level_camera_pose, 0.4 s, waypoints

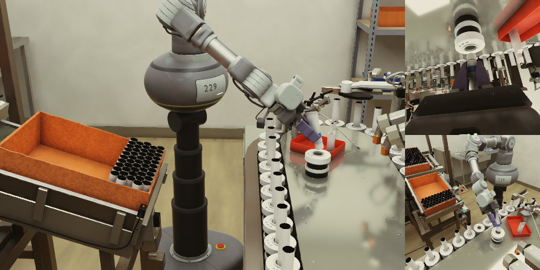R 316 517 1265, 74 66 -14, 19 0 98, 21. Camera 641, 0 38 93, 100 1 0
R579629566574566486519500598021

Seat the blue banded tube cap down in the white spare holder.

R579630566574566486519500598013
